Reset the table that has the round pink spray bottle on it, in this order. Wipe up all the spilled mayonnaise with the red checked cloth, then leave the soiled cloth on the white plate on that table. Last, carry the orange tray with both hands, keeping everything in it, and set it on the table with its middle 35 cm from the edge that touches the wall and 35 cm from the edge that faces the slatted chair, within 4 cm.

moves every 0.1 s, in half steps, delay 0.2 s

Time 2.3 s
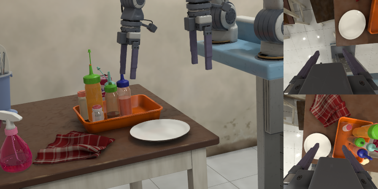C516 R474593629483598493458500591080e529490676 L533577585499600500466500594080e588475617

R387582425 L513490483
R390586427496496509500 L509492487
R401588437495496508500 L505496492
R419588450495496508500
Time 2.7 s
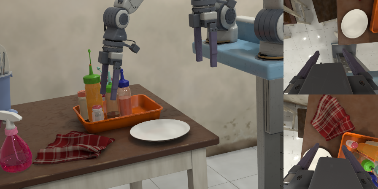C516 R457605616480597490455500589080e516506665 L536574581500600500466500594080e589475618

R434588463
R450590473
R462582481
R473568487
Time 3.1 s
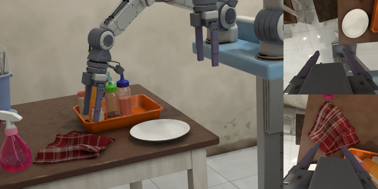C516 R443619606477596488453500588080e507526658 L537574580500600500466500594080e589475618

R483544492
R491524496
hold
hold
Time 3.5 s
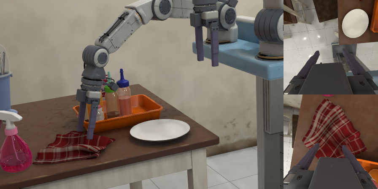C516 R438631604476596487453500588080e504539656 L537574580500600500466500594080e589475618

hold
hold
R497506499
R496514498
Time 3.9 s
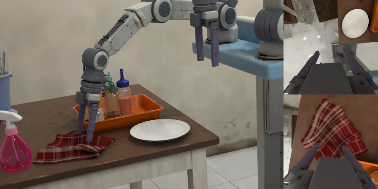C516 R438632604476596487453500588080e503541656 L537574580500600500466500594080e589475618

R493526497
R491532496
R490532495
R491528496
